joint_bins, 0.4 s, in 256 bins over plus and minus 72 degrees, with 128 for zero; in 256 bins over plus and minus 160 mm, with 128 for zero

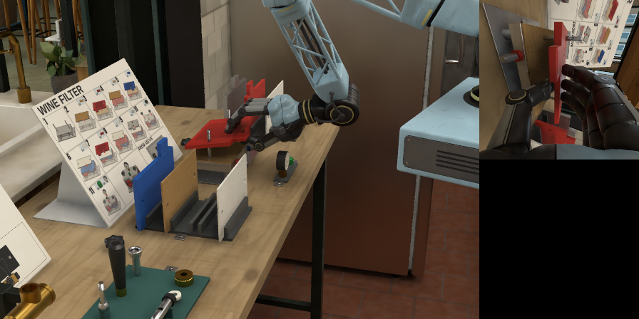R joints -14 64 -33 132 154 93 -157, 710 -48 106, 90 30 -32, 31 9 95, 4, tips 0 -15 176, 30 11 177, 0 12 177, -30 13 177. Torso joints 631. Camera -209 1205 684, 54 -74 -39, -81 -58 -2

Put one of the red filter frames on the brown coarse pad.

126 127 126 127 125 120 130 0 128 128 128 128 128 128 128 128 129 128 128 128 128
